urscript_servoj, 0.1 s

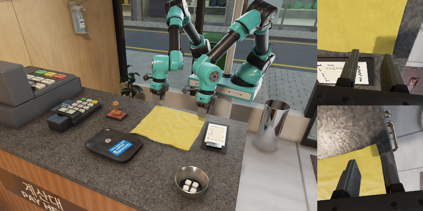R joints -13 47 92 -29 45 124, 700 -140 908, 7 0 -100, -100 0 -7, 36. L joints -16 48 91 -29 47 -54, 700 111 911, 7 0 -100, -100 -1 -7, 36. Camera 1500 394 1423, -72 -48 -50, -55 83 -1
servoj([-0.2329, 0.8225, 1.6063, -0.5131, 0.7904, 2.1666]) # right
rq_move(157) # right
servoj([-0.2745, 0.8429, 1.5828, -0.5005, 0.8126, -0.9369]) # left
rq_move(156) # left

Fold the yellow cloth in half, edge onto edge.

servoj([-0.2334, 0.8176, 1.6245, -0.5096, 0.7908, 2.1728]) # right
servoj([-0.2750, 0.8386, 1.5977, -0.4916, 0.8127, -0.9470]) # left
